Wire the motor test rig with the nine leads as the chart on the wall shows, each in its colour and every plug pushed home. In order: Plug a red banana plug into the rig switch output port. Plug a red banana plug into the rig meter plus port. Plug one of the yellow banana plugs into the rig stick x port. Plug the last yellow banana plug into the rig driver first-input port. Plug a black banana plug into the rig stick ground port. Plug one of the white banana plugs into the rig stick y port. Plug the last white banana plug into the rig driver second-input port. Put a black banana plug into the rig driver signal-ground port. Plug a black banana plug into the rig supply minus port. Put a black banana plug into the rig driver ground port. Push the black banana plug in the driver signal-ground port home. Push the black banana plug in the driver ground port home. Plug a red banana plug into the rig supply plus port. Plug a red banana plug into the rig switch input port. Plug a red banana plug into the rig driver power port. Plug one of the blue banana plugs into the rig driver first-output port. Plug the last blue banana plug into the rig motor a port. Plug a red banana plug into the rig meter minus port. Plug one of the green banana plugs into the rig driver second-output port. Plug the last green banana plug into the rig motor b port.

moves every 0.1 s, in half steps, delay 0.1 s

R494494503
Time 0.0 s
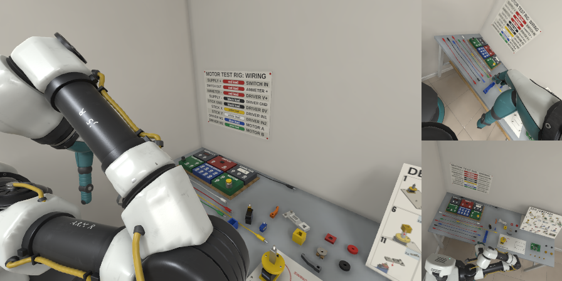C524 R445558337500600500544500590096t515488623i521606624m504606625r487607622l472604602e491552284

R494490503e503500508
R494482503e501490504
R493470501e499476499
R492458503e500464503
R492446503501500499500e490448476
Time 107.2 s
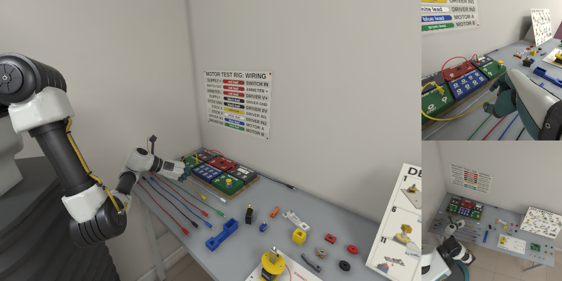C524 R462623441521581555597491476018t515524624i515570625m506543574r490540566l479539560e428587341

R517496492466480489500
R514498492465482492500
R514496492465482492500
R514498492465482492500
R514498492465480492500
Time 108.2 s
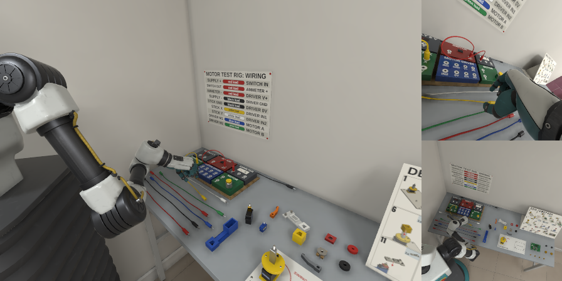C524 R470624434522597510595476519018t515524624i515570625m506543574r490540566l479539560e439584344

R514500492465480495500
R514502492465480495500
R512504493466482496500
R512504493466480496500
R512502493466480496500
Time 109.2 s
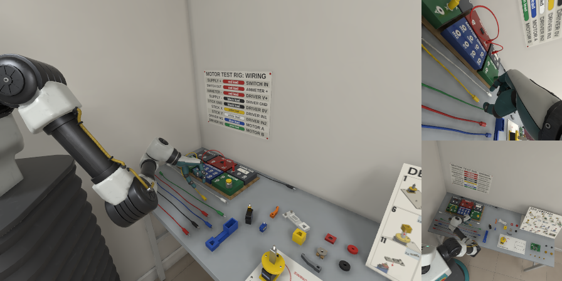C524 R479627427532587463581495558018t515524624i515570625m506543574r490540566l479539560e445582350

R510524490493496501500
hold
hold
R497496503500500500500
hold
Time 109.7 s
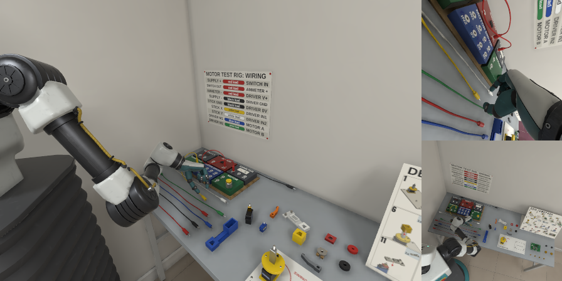C524 R481631425534584458579500562018t515524624i515570625m506543574r490540566l479539560e445581350

hold
hold
R498520501487504490500t500505500i500495500
R500540503475508482500
R497552505467510475500t500505500i500495500
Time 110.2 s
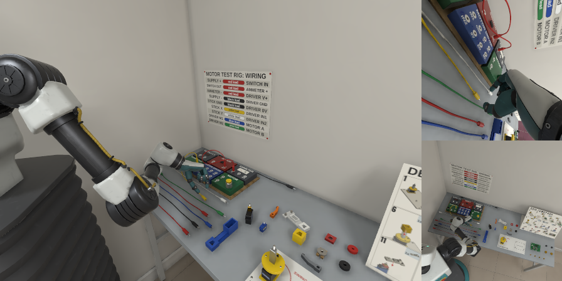C524 R482632425535583456579500561017t515525624i515569625m506543574r490540566l479539560e443583351

R498542507468508477500t499504500i500495500
R497534505479504484500t499504500i500495500
R498524501491502492500t499504500i500495500
R499518498t500504500i500495500
R499512498t500504500i500495500
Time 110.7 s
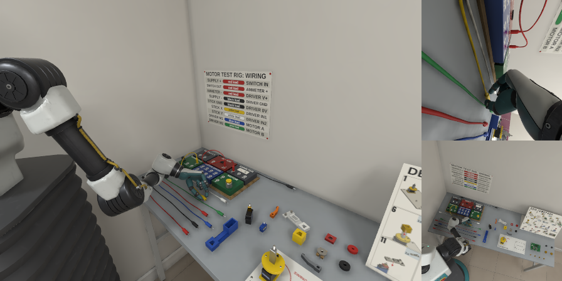C524 R482642425543566438583500556005t515532624i516561626m506543574r490540566l479539560e430588364

Rt501505500i501495500
Rt501501500i501494500
R497506497t501503499i501495498
R497502497t501507498i502491497m500500498r500501498l500501498
Rt501509497i502490496m501500497r500500497l501500497
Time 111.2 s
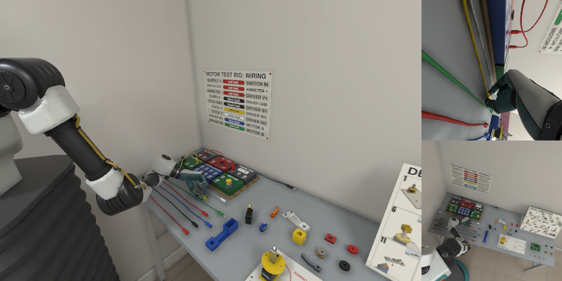C524 R482642425544565438583499556001t515534625i516558627m506543574r490540566l479539560e430588365

R496502495t501509497i502489496r500500497l501501497
Rm500500497r500500497l501501497
Rt501508498m500500497r500500497
Rm500500497r500500497l500500498
R496488495500500500500m500500497r500501497l500500498
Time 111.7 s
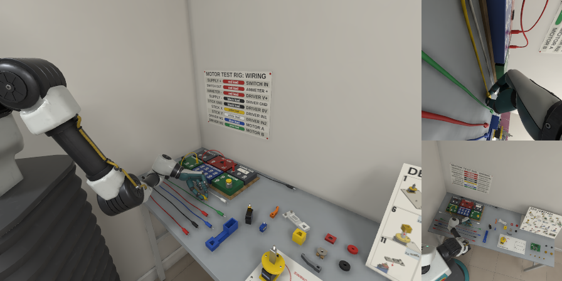C524 R482642425543565438582499557000t515536624i516558626m506544570r490540561l479540555e430588365

R496460495503502497500
R497432497512506493500t501507498i501491498m500500497r500501497l500501498
R499418498525510493500t501505499i501494499r500501498
R500420500535512495500m500500499r500501500l501500500
R499422506539512497500i501494498m500500501r500500502
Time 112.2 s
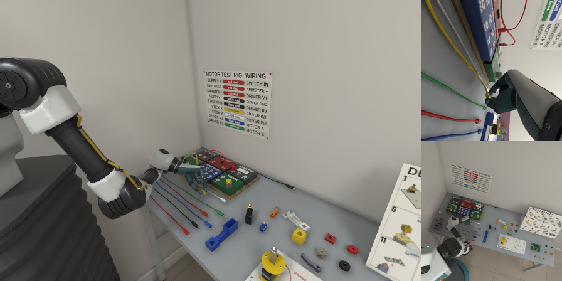C524 R482633425543569442584492553000t515535625i516557626m506544565r490542557l478541552e433587361

R498428514539512497500i501495498m500500502l500499502
R498434522540510499500
R496444534541508500500
R495454542541508503500
R495464548541506506500
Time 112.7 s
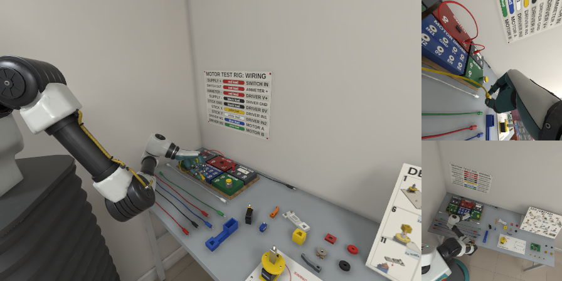C524 R482617429540584465588475540000t515535625i516557626m507544567r490541559l478540554e441584356

R497470551541506506500
R496478552540506509500
R497480554540506509500
R495482555542504510500
R497482554540504511500
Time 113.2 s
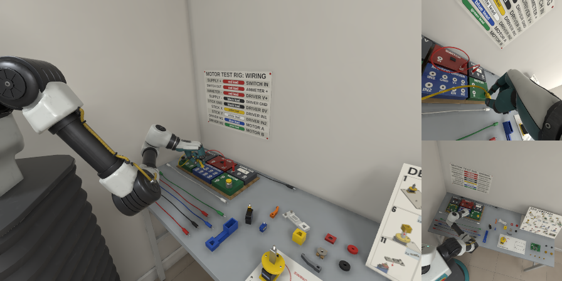C524 R481611443534594493592469525000t515535625i516557626m507544567r490541559l478540554e444582360

R497484554540504511500
R497484554540506511500
R497486554538506513500
R497484554540504514500
R497490554540504514500
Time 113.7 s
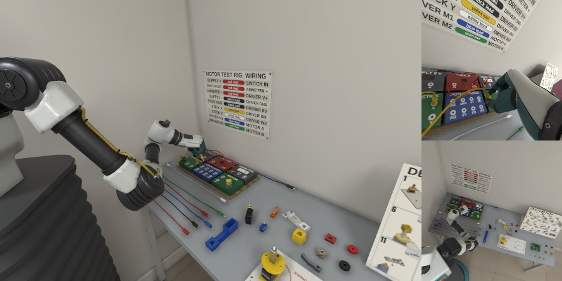C524 R480608457525594524595472511000t515535625i516557626m507544567r490541559l478540554e446581363

R497496554539504517500
R496506552538504518500
R498518548536504520500
R497540538535504521500
R500560526533504525500t501507498i500494498r500500501
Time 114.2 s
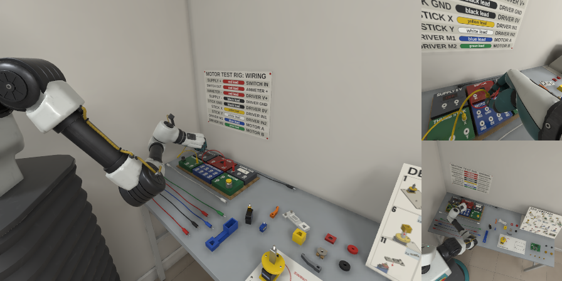C524 R480608471514584552599484500000t515535625i516557626m507544567r490541559l478540554e446581366

R499570511525504521500t501508498i500493498r499500500
R500566503513504516500t502509497i501492497m500500499r500501499l501501499
R499548498502502509500i502491497m500501498r500501498l501501498
R499524498t501506498i501493498
Rt501505499i501495499m500500499r500499500l500499500
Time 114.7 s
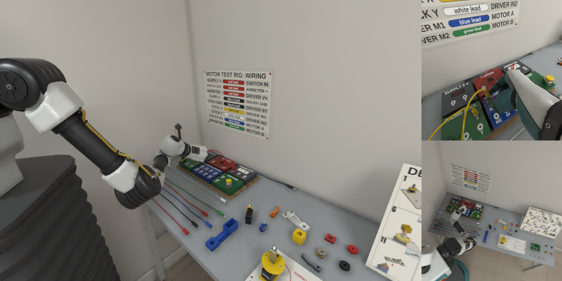C524 R480623475503576565600500495000t515536624i516557626m507544566r490542559l479541553e443583366

R497496500m500499501r500499501l500499501
Rm500499502r500500502l500500502
hold
hold
hold
R500508500503498500500t501506498i501494498
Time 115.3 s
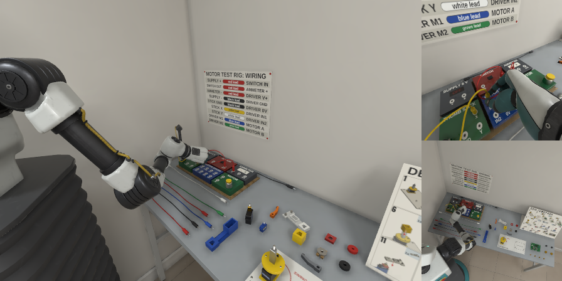C524 R480624475503576565600500495000t515535625i516557626m507544567r490542560l478541555e442583366

R502518499t501507498i501493498
R502522499r500500499l500500499
R500516500m500500499
R497512500502500499500
R497510500
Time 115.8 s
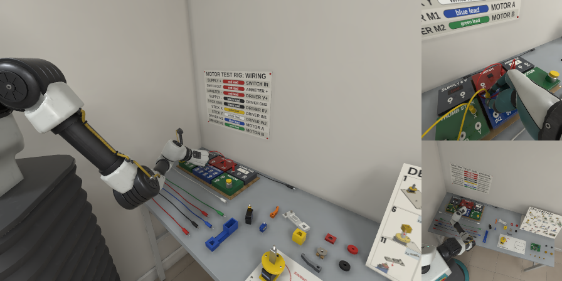C524 R480628476502575566600500496000t515535625i517557626m507544567r490542559l478541554e441583366

R497508500
R499508498
R499506498
Rt500508497i500492497r500500499
Rt500509497i501491497m500501498r500501498l501501499
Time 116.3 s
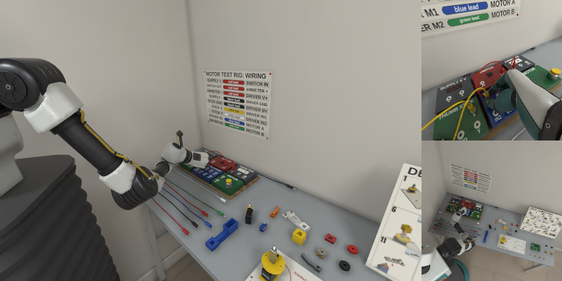C524 R480630475503574567600500496000t516535625i517556626m507544566r490542559l478541554e440584366

Rt500511497i502489496l500501498
Rt500512497i502488496m500501498r499501498
Rt501520493i503480492
R499502498t503530487i506471485
R499504498t503531485i504469483
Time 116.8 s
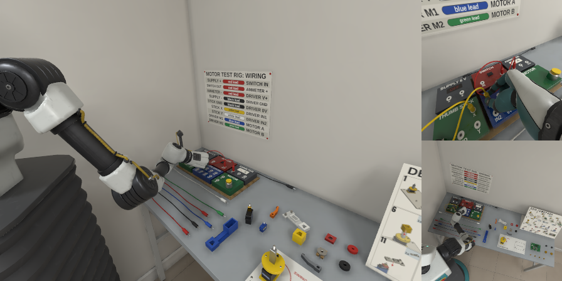C524 R480630475502575567600500496000t516536625i520555626m507545564r490543557l478542552e440584366

R500504500m500500499
R500508500r500500499
Rl501500499
R499508498
hold
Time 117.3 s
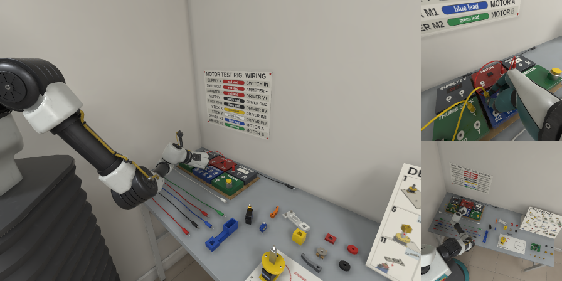C524 R480630476503574567600500496000t516537624i517555626m507545563r490543556l478542551e440584366

hold
hold
R497476500499500496500t502525490i504475488
R497448497500498490500t501521492i503479491m500500499
R494432489489496483500t501516495i502484494
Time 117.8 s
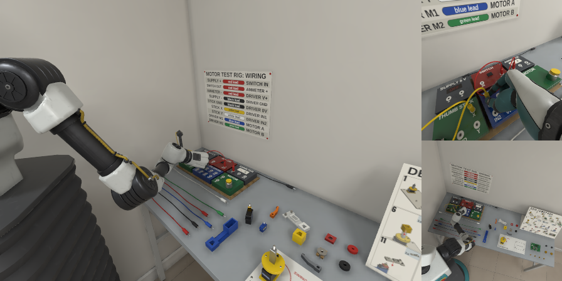C524 R480626475504574567600497497000t515537624i517555626m507545563r490543556l478542551e441583365

R490444475478496479500t501509498i501491497r500501499
R486464463468494479500t502507498i501492497m500500501r500501500
R486482457465494479500t502508497r500500501l500500501
R487494459463494483500t501509497i501491497
R487502459463496483500t501510497i501490497
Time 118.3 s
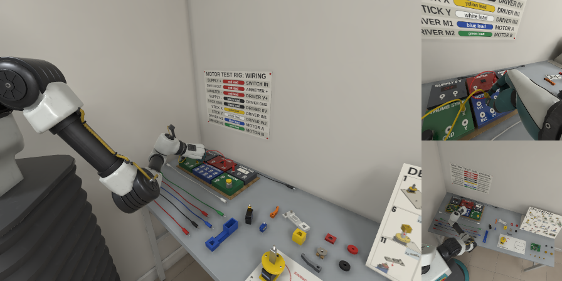C524 R478619466515587548598481504000t514536625i516556626m507545563r490543557l478542552e442583362

R489506460463494486500t501507498i501494498m500500501
R487510462462494487500t501506498i501494498m500499502r500499502l501499501
R488510463462494487500m500499503l501499502
R487510462462494487500m500499503r500499502l501499502
R489512460461494490500r500500502
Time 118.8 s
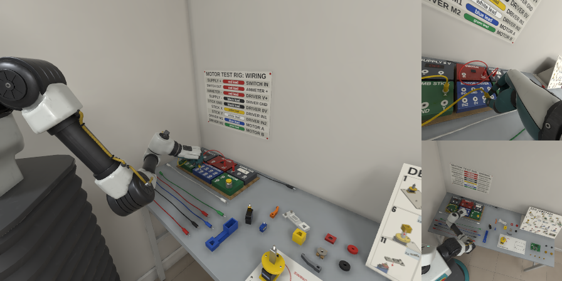C524 R476622457522595522595474515000t514536624i516556626m507544566r490542559l479541553e439585361

R487514462461492490500
R488514463461492490500
R488514463460492491500
R488514463461494493500
R488514463461494493500
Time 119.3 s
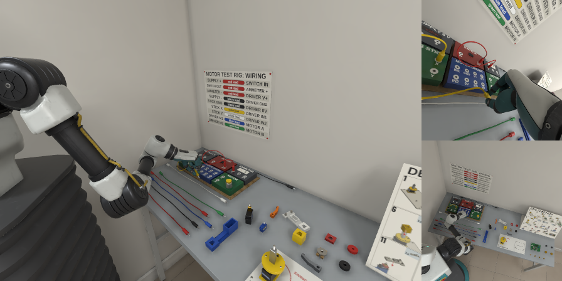C524 R474626446529595492592474530000t514536624i516556626m507544567r490542560l479540554e434587362

R488514463461494493500
R490516462459492494500
R488516463461492496500
R490518462461492496500
R488520463461494496500
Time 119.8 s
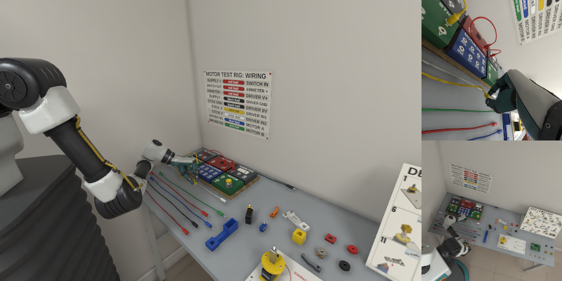C524 R472630436535586464589482543000t514536624i516556626m507544567r490542560l479540554e429588363

R490522462461492496500
R488524463461492496500
R488526463462492497500
R491534466469494499500
R493538472480496501500
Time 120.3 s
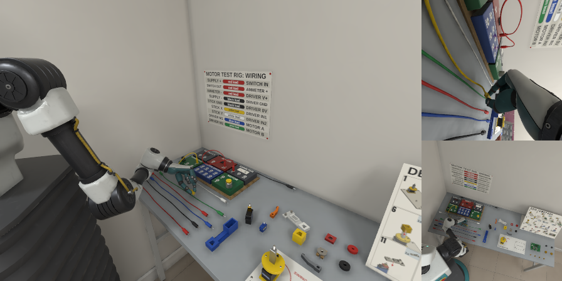C524 R470636426540569440585496552000t514536624i516556626m507544567r490542560l479540554e424590363

R496534483491496502500
R497524493497498503500
R497512497
hold
R497502500501500502500
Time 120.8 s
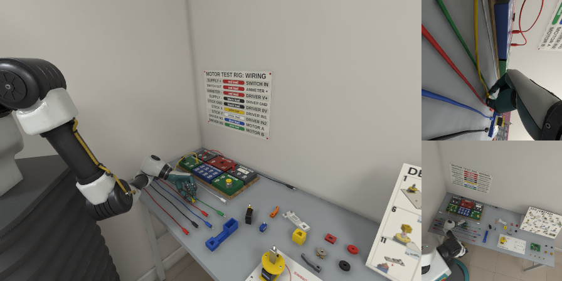C524 R469642423541566436584500554000t513536624i516556626m507544567r490542560l479540554e422590363

Rt502507499i501492498
Rt503508498i502491497m500500499r500500499
Rt502504499i501495499
Rt500500499i500500499m500500501r500500501
Rt500498500i499502500m500500501r500500501
Rt500496500i499504500
Rt501490500i499512500m500500501r500500501l500500501
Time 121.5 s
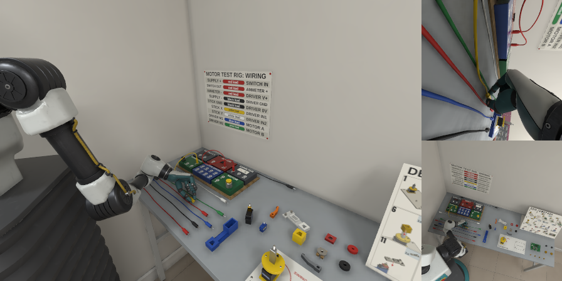C524 R469642423540566437584500554001t512534624i516557626m507544568r490542560l479540554e422590363

Rt502487500i499516499m500500502r500499503l500500502
Rt502492500i499517499m500501503r500498503
Ri500512499m499501503r500498503l500500502
Rt503499500m499500502r500500502
Ri500502500m500499503r500500502l500500502
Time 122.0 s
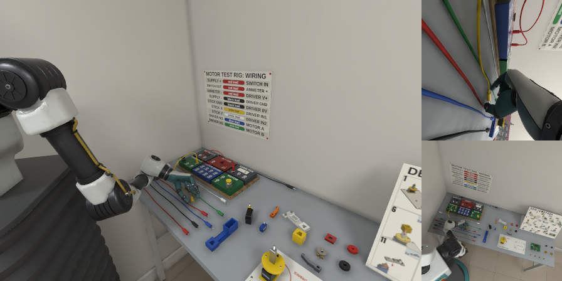C524 R469643423540566437584500554021t513524624i515575624m506545571r490540564l478540556e422590363

Ri500499500m500499503
Rt504500501i500497501r500500501
Ri500494501l500499501
Ri500494501
Rt505500500i500494500
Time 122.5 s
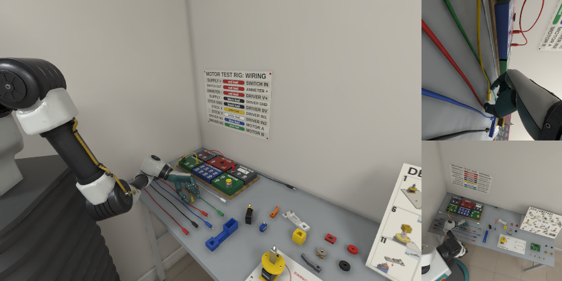C524 R469642423540566437584501554019t513524625i515573626m506543574r490540566l478539559e422590363

Ri500495500l501500501
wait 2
Rt506500501
hold
R498488501t506500500
R498470501504502499500i500501500
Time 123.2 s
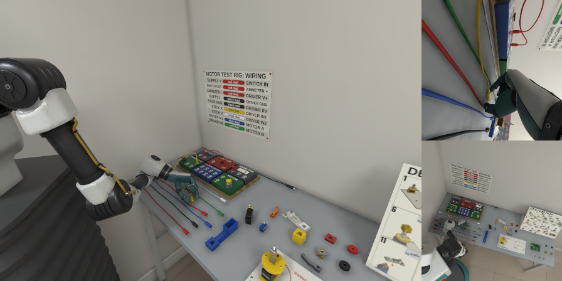C524 R469642423540566436584501554017t514524625i515568626m506543574r490540566l479539560e422590363

R500456500513502503500
R500452497520502509500t498500500
R501452494525500516500t496500500
R501452494528498519500t496500500
R502464496524498517500
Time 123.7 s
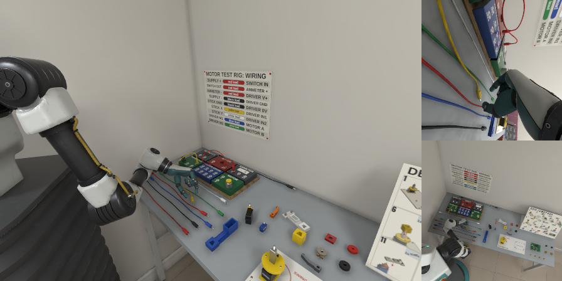C524 R469634423536575444585499553018t517524624i515569626m506544574r490540566l479539560e427589357

R500488497514500512500
R500504500506500508500
hold
hold
hold
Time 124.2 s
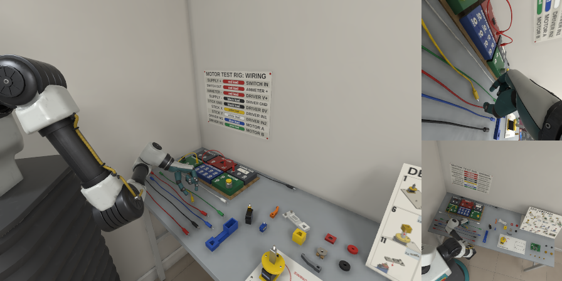C524 R470632422529584454584501554018t515524624i515569626m506544574r490540566l479539560e434587351

hold
R497498500
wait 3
R498498504491512495500
R498500507481524489500
R497500513474530487500
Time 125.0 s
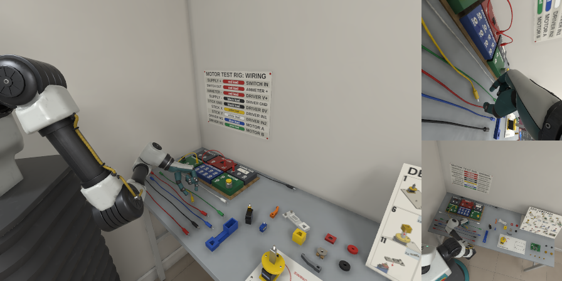C524 R470632422528583452585501552018t515524624i515569626m506544574r490540566l479539560e433587352

R499500511474530487500
R498498510474530487500
R498498507476528489500
R498498504484520493500
hold
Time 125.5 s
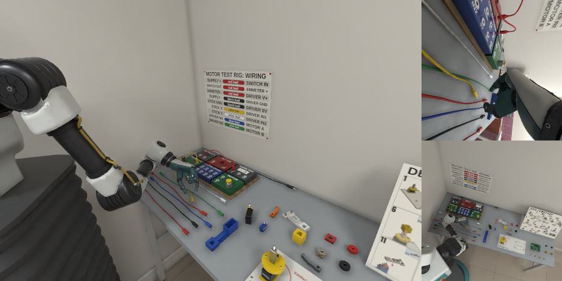C524 R469632424520567428596500527018t515524624i515569626m506544574r490540566l479539560e426588374

hold
hold
hold
R498516501t500505500i500494500
R498534501
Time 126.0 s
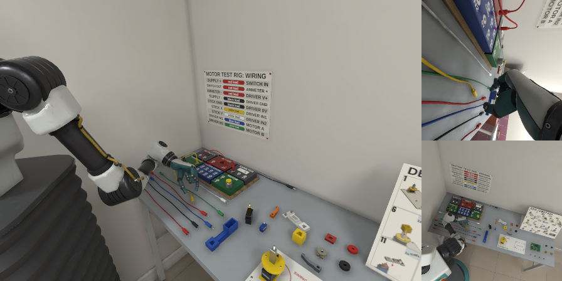C524 R469632424519566427597500525018t515524624i515569626m506544574r490540566l479539560e426588374

R499544498t500505500i500494500
R499538498t500504500i501493500
R499530498t500504500i501494500
R497524500t500504500i501493500
R497516500t499504500i500493500
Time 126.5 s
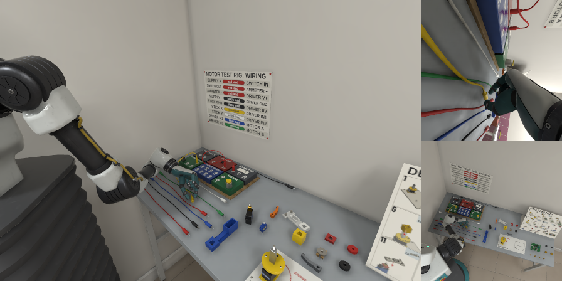C524 R470641424519566427597500525006t515531624i516560626m506544574r490540566l479539560e423588376

R498512501t499504500i500493500
Rt501502499i501496498
Rt501507498i501493497m500500498r500500499l500500499
R499504498t502509497i502490496m500500497r500500497l500500497
R497502500m500500497
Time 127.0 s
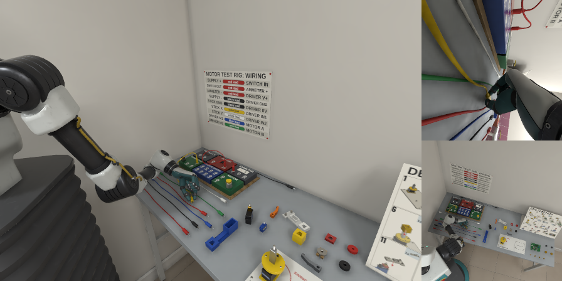C524 R470642424520566427597499525002t515533624i516556626m506544574r490540566l479539559e423588378

R496500498m500500497r500500497l501500497
Rm500500497r500500497l501501498
Rm500500497l501501498
Rm500500497r500500497l500500498
hold
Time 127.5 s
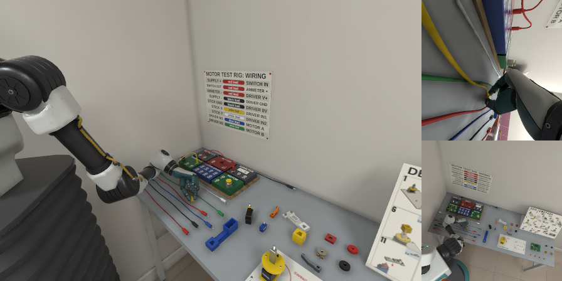C524 R470642424519566427597499525001t515534624i516556626m506544569r490540561l479540555e423588377

R496486498499500498500m500500497r500501497l500500498
R496462498501500494500
R497438500508498491500t501507498i501491497m500500497l500501498
R497426497521494488500t501504499i501494498m500501499r499502499l500501499
R496426495533492486500i501495498r499501501l500500501
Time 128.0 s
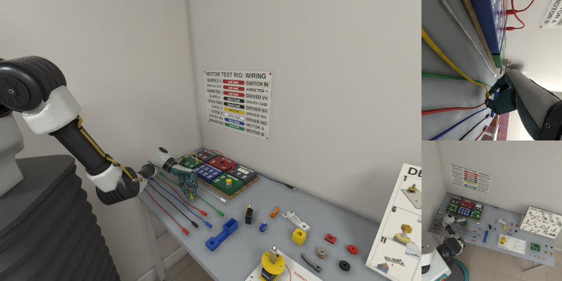C524 R470637424522566428597496525001t515534624i516555626m506544565r490541558l479540552e424588375

R496428495538492487500m500500502
R498432504539496491500t501506498i501494498r500500502
R501436514539498494500t500507498i501493498
R504440527540500496500t500508498i501492498m500500499r500500499
R507448538540502499500t500505499i500495499r500500499
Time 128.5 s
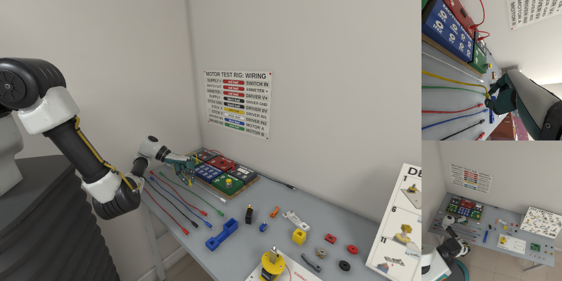C524 R470619426531584456594478526001t515533624i516555626m506544566r490542559l478540553e430588361

R508456548541502500500m500500501r500500501
R509466552540502501500l501500501
R509474552541502503500
R511478555542502505500
R510482557541502506500
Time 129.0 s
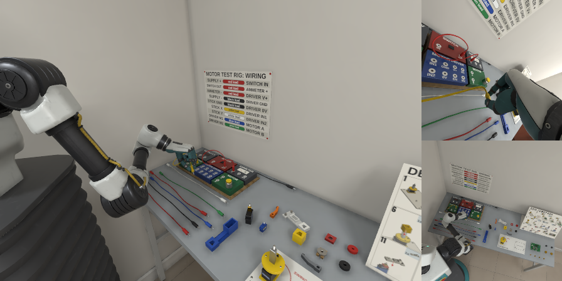C524 R472612438531594483595472516002t515533624i516555626m506544567r490542560l479540554e435587362

R511484558541500506500
R511484558541500506500
R511484555541500506500
R512484557540500509500
R512486557542500510500
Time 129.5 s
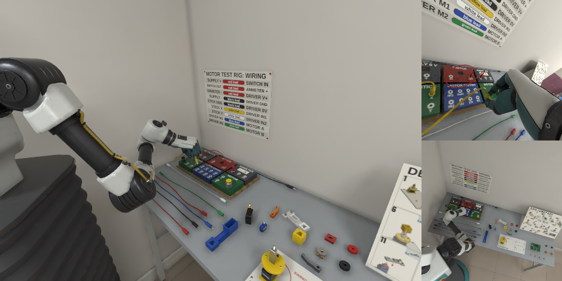C524 R475608453526595516596473506002t515533624i516555626m506544567r490542560l479540554e440584364

R511488558540500511500
R511492558540500511500
R511502558540500514500t501506499i501494498m500500501
R513518554539500517500t501507498i501493497
R508540542536500520500i501492497m500500499r500500499l500500499
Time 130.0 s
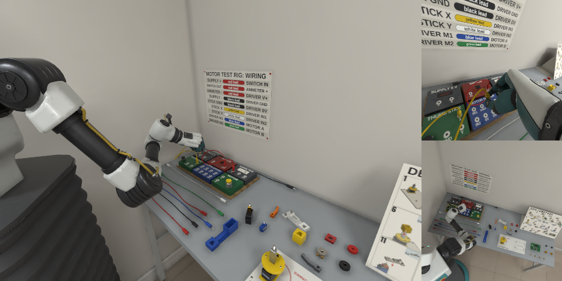C524 R478607468517587547598482498002t515533624i516555626m506544567r490542560l479540554e444582367

R506562526532500521500t501509497m500500498r500500498
R504572512523500520500t502509497i502491497m500500497r500501497l500501498
R501568502511500514500m500500497
R499548498503500507500r500501498l500501498
R496524498t501509498i501491497
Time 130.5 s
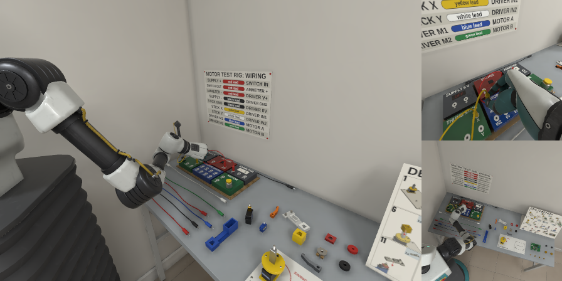C524 R480620476504576565600498495001t515534624i517555626m506544565r490543557l478541552e443582365

Rt501506499i500494498
Rt501504499i500495498m500500501r500499501l500499501
Rm500500503r500499502l501499502
Rt501505499i501496499r500499503l501499503
hold
